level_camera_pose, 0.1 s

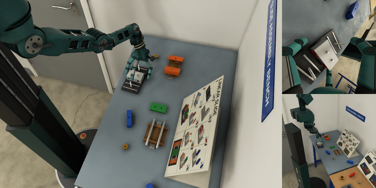R -96 1079 814, -26 74 -62, -92 -38 -7, 130, tips 0 -72 151, 63 36 152, -64 37 152. Base. Camera 1128, -5 84 54, 100 6 0
R476770453474574438408462493130t500500500i500500500m500500500 B500500500

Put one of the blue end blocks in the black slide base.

R476770453474574438408463493122t500506501m504497500
